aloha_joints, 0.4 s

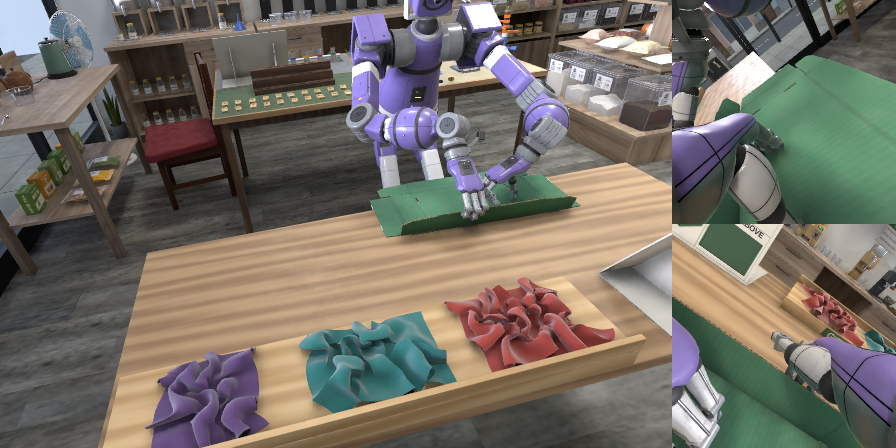R joints 88 18 -56 76 30 -75 44, 663 -67 46, 0 0 -100, 100 2 0, 0, tips 64 96 80, 23 80 105, 5 84 111, -13 78 106. L joints 89 22 -55 63 87 -74 -62, 587 52 15, 1 -2 -100, -2 100 -2, 96, tips 16 10 123, 21 -104 125, 4 -107 125, -13 -107 122. Torso joints 380. Base. Camera 1518 -514 658, -82 9 -57, 16 98 -7
[1.549, 0.383, -0.958, 1.100, 1.524, -1.297, -1.078, 1.00, 0.016, 0.010, 0.123, 0.021, -0.104, 0.125, 0.004, -0.107, 0.125, -0.013, -0.107, 0.122, 1.541, 0.322, -0.976, 1.332, 0.516, -1.312, 0.772, 0.00, 0.064, 0.096, 0.080, 0.023, 0.080, 0.105, 0.005, 0.084, 0.111, -0.013, 0.078, 0.106, 0.380, 0.000, 0.000, 0.000]

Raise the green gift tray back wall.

[1.571, 0.385, -1.002, 1.100, 1.519, -1.299, -1.053, 0.87, 0.015, 0.008, 0.123, 0.021, -0.105, 0.125, 0.003, -0.097, 0.128, -0.013, -0.107, 0.122, 1.542, 0.321, -0.976, 1.331, 0.515, -1.313, 0.773, 0.00, 0.064, 0.095, 0.080, 0.023, 0.080, 0.105, 0.005, 0.084, 0.111, -0.014, 0.077, 0.105, 0.380, 0.000, 0.000, 0.000]
